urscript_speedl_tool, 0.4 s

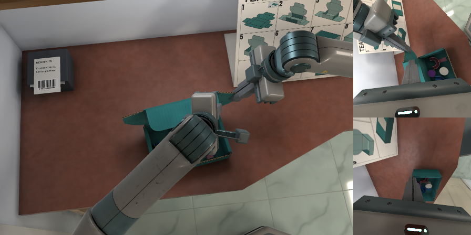R 160 920 381, -35 94 1, 8 4 -100, 2. L 101 871 327, 27 80 54, 6 54 -84, 0. Base. Camera 1072, 0 94 33, 100 0 0

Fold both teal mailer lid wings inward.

speedl(in_tool([0.001, -0.001, 0.000, 0.00, 0.00, 0.00]), a=5) # right
rq_move(255) # right
speedl(in_tool([-0.044, 0.054, -0.029, -0.01, 0.00, 0.00]), a=5) # left
rq_move(255) # left
set_base([0.000, 0.000, 0.000])
